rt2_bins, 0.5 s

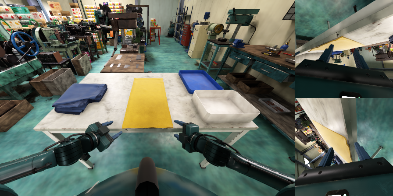R 404 -155 47, 77 31 -56, -59 0 -81, 66. L 398 164 62, 75 -37 -55, 61 71 35, 63. Base. Head 0 40. Camera 114 0 500, 77 0 -64, 0 -100 0

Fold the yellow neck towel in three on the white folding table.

0 137 135 120 123 126 123 90 139 118 117 185 112 99 102 128 128 128 128 128
